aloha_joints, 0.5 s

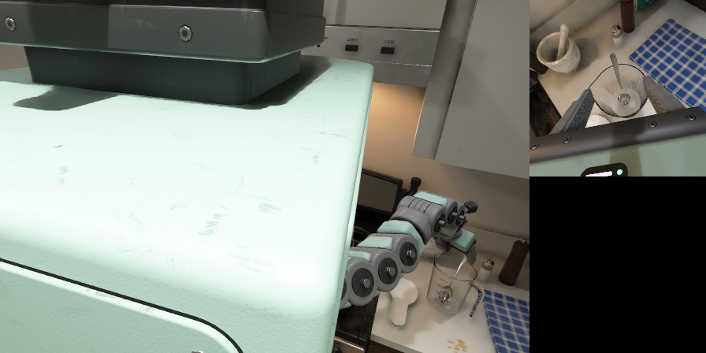R joints -7 17 28 12 27 -23 8, 778 -420 1132, 52 -41 -75, -61 -79 1, 80. Torso joints 552. Base. Camera -173 -100 1739, 87 26 -42, 30 -95 4
[-0.119, 0.303, 0.483, 0.204, 0.465, -0.400, 0.136, 0.73, 0.552, 0.000, 0.000, 0.000]

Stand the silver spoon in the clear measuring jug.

[0.020, 0.279, 0.436, 0.285, 0.458, -0.463, 0.232, 1.00, 0.551, 0.000, 0.000, 0.000]
